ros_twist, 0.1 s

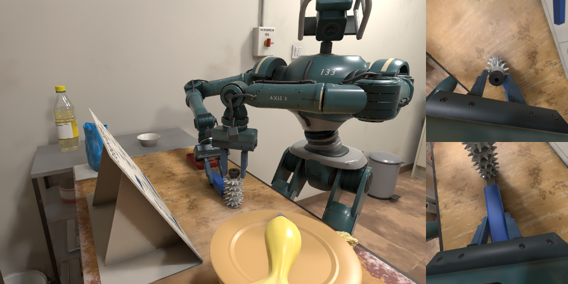R 440 -111 17, 26 59 -77, 92 -40 0, 34. L 493 10 102, 0 0 -100, 45 -89 0, 40. Base. Camera 992 469 414, -64 -70 -32, -74 68 0

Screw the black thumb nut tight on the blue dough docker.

right_twist: {linear: {x: 0.000, y: 0.000, z: 0.000}, angular: {x: 0.00, y: 0.00, z: 0.00}}
right_gripper: {position: 0.000}
left_twist: {linear: {x: -0.006, y: -0.001, z: -0.001}, angular: {x: -0.02, y: 0.01, z: 1.93}}
left_gripper: {position: 0.040}
cmd_vel: {linear: {x: 0.000, y: 0.000}, angular: {z: 0.00}}
